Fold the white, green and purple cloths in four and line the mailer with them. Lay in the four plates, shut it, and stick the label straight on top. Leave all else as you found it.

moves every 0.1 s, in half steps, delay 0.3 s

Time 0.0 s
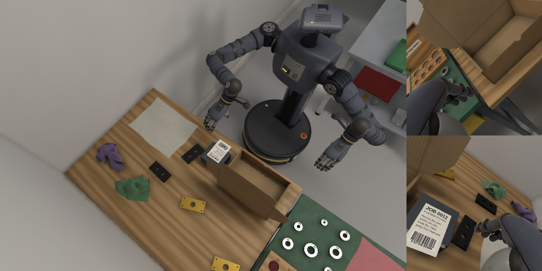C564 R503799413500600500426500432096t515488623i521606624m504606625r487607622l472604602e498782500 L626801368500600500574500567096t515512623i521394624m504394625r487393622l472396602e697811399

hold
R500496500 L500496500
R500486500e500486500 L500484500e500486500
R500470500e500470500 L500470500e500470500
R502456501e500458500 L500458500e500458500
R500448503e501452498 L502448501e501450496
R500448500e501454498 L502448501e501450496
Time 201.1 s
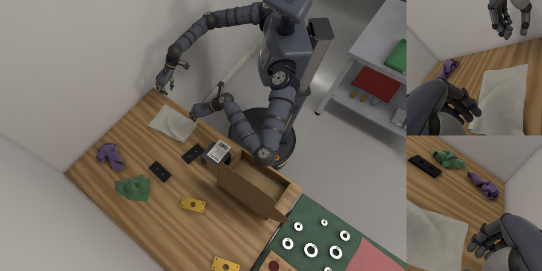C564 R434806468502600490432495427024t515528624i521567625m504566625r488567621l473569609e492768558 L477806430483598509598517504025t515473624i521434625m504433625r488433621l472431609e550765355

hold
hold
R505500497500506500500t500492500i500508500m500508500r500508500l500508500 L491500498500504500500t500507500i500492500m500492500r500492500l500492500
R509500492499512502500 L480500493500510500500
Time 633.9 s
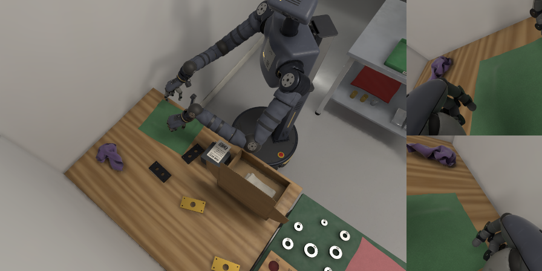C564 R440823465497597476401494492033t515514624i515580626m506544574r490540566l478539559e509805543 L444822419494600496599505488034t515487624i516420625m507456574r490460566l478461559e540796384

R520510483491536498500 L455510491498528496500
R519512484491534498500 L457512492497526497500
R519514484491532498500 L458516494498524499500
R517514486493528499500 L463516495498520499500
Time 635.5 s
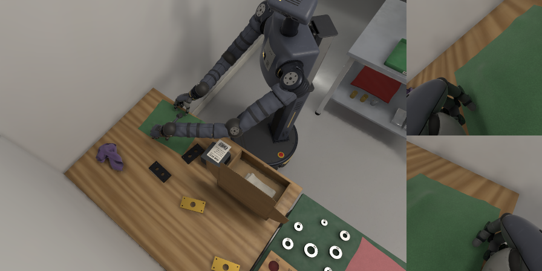C564 R448841457483593467412501547033t515514624i515580626m506544574r490540566l478539559e519813530 L423842416498600495585499447034t515487624i516420625m507456574r490460566l478461559e522787400

hold
R500500500
R500502500
R500504500 L501502498
R500504500 L501504498
R501504498 L500506500
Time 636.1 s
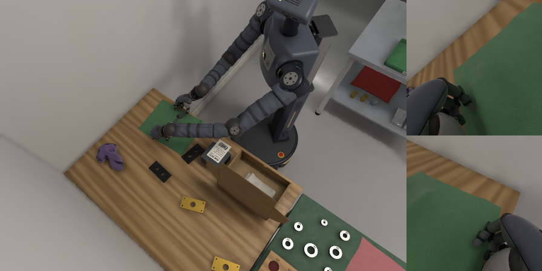C564 R448842457483593467412501547033t515514624i515580626m506544574r490540566l478539559e520813530 L423842416498600495585499448034t515487624i516420625m507456574r490460566l478461559e521787400

R501504498 L499506502
R502506501 L500506500
Li499500500
R500506500t500499500
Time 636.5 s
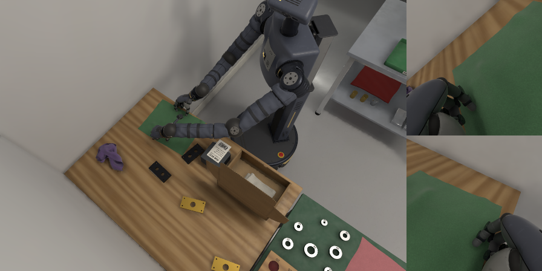C564 R448843457483593467412501547033t515514624i515580626m506544574r490540566l478539559e520813530 L423843415498600495585500448033t515487624i515420625m507456574r490460566l478461559e521787401

L500506500
Li500499500
L500508500
Ri499499499
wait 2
Rt499498500
hold
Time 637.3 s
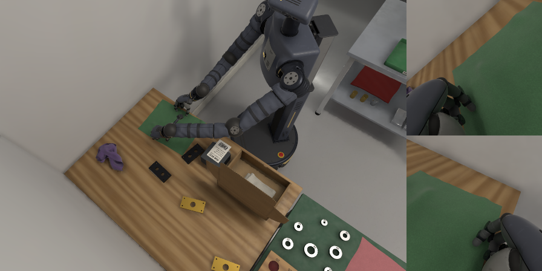C564 R449843457483593466412501547033t515514624i515580625m506544574r490540566l478539559e520813530 L423843416497600496585500448034t515487624i515420625m507456574r490460566l478461559e521787401

Ri500500501 Li500498501
hold
Rt499498500
L500508500
R497508500t500501500 L500508500500500500500
hold
Rt500501500i500501500
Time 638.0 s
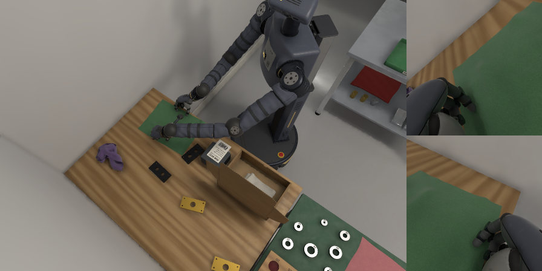C564 R449843457482593466412500547034t515513624i515580626m506544574r490540566l478539559e520813530 L423843416497600496585500448033t515487624i515420626m507456574r490460566l478461559e521787401

hold
Li501498499
hold
hold
Li500501500
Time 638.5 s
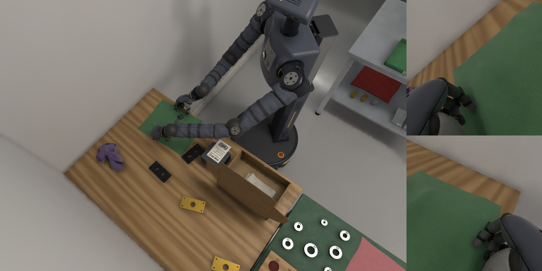C564 R449843457482592466412500547034t515513624i515580625m506544574r490540566l478539559e520813530 L423843416496600496585501448034t515487624i515420626m507456574r490460566l478461559e522788400

Rt500506500i500494500 Lt500494500i499506500
Rt500512500i500488500 Lt500488500i499512500
R500506500t500512500 Li500512500
R500506500t500511500i500488500 Lt500489500i500512500
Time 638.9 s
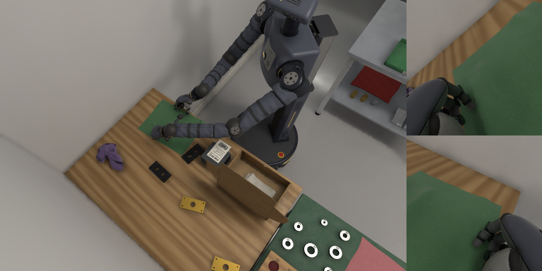C564 R449843457482592466412500547033t515513624i515579625m506544574r490540566l478539559e520813530 L423843416497600495585500448033t515486624i515420625m507456574r490460566l478461559e522788400

Rt500503500i500494500 Lt501491500i500504500
Rt500503500i500495500 Lt501497500i500504500
Ri501494499 Lt501496500
Rt501516496i503481495m500500498r500500498l501500499 Lt501491498i501509498r500500499
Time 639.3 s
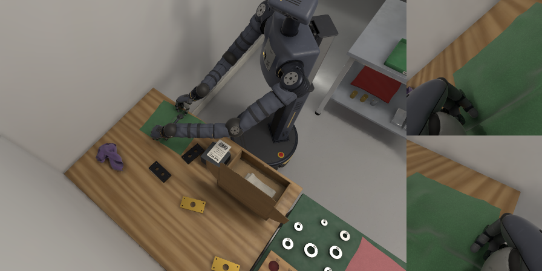C564 R449843457482593466412500547015t515526625i515568626m506544574r490540566l478539559e520813530 L423843416497600495585500448015t514475624i515433625m507456574r490460566l478461559e522788400

Rt502527490i504471488m500500497r500500497l501500497 Lt503478493i504521493m500500497r500500497l501499498
R497506500t499500501i499504501m500499500r500500499l501500500 Lt504469488i505528488
Rt498491503i495514504m500500502r500500502l500500502 Lt502480492i503518492m500500497r500500497l501500497
Rt499488503i490517504r500500502l500500502 Lt501488496i501510496m500500497r500500497l501500498
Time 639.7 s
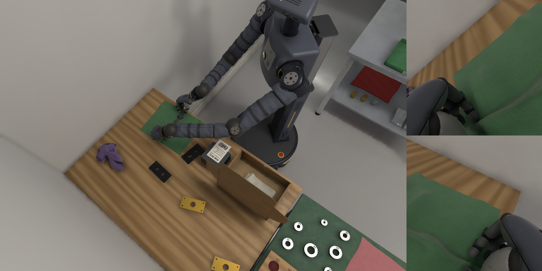C564 R449844457483593467412501547000t516538622i521552622m506544572r490540564l479539558e520813530 L423843415497600495585500448000t515465622i517444623m507456573r490460565l479461559e522788400

Rt499489502i497505500 L500502500t500493498i500506498m500500497r500500497l500500498
Rt499491501i498502500 Lt500497500i499502500m500500497r500500497l500500498
Rt499494501i498501500 Lt500500501i500500501m500500497r500500497l500500498
Li500500501m500500497l500499498
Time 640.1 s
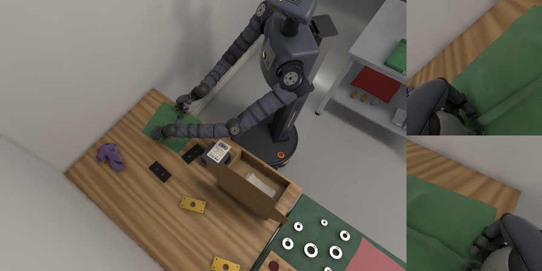C564 R448843457483592466412501547009t516530624i516564625m506544574r490540566l479539559e520813530 L423844416497600496585500447000t516461622i517447622m507456569r490460561l479460556e522788400

Rt498496501 Lt500501501i500499501m500500497r500499498
Lm500500499r500498500
Rt499501500i500498500 Lm500500502l500500501
Rt499505500i500496500 Lt501496499i501505499
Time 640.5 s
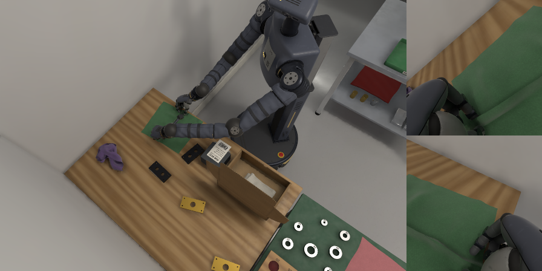C564 R448843457483592466412501547012t516528625i515565625m506544574r490540566l479539559e520813530 L423843416497600496585500447000t515462623i517446624m507456565r490460558l478460553e522788400

Rt499506500i500495500 Lt501490496i501511496m500500501l501500500
R500506500t499506500i500495500 Lt501488496i502512495m500500498r499499498l500499498
R499504502t499507499i500495500 Li502512495m500500497
Rt499508499i500495500 L498506499r500499498l500499498
Rt499507499i501495500 Lm500499498
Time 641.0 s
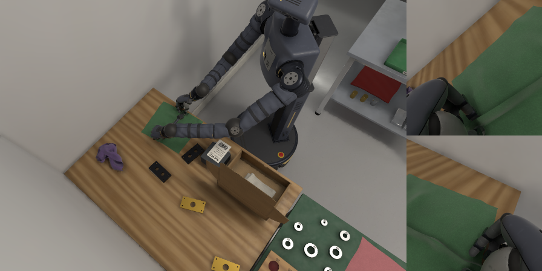C564 R449843457483592466412501547007t516530625i515561625m506544574r490540566l479539559e520813530 L423843416497600496585500448000t515462623i517447624m507456567r490458559l479459554e522788400

Rt499505500i501494500 Lr500499499
Rt499505500i501494500
R497506500t499505500i501494499
R497506500t499507499i501494498
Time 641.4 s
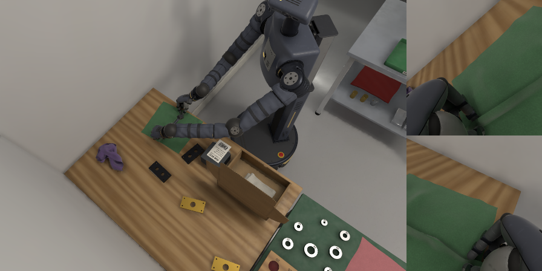C564 R449843457483593466412501547000t516537624i516555626m506544574r490540566l479539559e520813530 L423843416497600496585500448000t515461623i517447624m507455563r490457557l478458551e522788400

Rt500508499
Rt499506498i500496499
Rt500512495i501489496m500500498r500501499l500500499
Rt501519492i503482493m500500497r500500497l500500497
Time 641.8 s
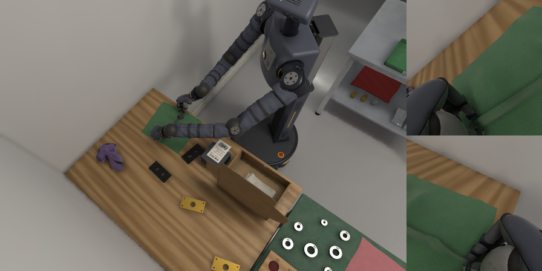C564 R449843457483593466412501547000t516539626i517553626m506544574r490540566l479539559e520813530 L423843416497600496585500448000t515461623i517447624m507455563r490457556l478458551e522788400

Rt502522492i504480492m500500497
R499504502m500500497r500500497l501500497 L500502500
R499498502m500500497r500500497 L498498499
R500490500m500500497r500500497l501501498 L500486497
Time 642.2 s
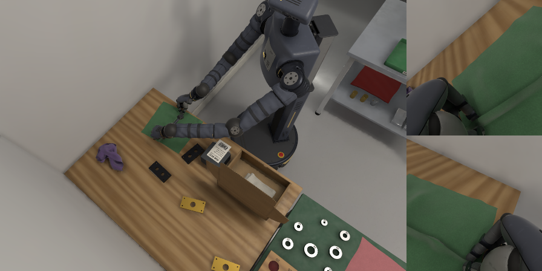C564 R449843457483593466412501547000t516538625i516552626m506544572r490540564l479539557e520813530 L423843416497600496585500447000t515461623i517447624m507455563r490457556l478458551e522788400

R497472500m500500497r500500497l500500498 L500468497
R497458500502502501500t501518493i503485494m500500497l500500498 L498456499
R500454500t501513496i502491497m500500497r499501497l500500498 L497452500t501487495
R500454500503500503500t500513496m500500497l500501498 L497450503502500501500
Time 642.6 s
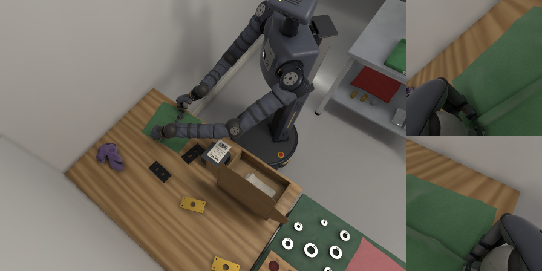C564 R448842457483593467412501547000t515538626i517552626m506544568r491540560l479540554e519813530 L423842415497600496585500448000t515461623i517447624m507455563r490457556l478458551e522787399

R497454500503500505500m500501498e480484499 L495450503503500503500
R494452500503500505500r500502499l500501499e469476505 L493452502503500505500
R493452502504500508500e467474508 L493454502506500508500
R492454501505500510500e475478502 L493456502508500509500
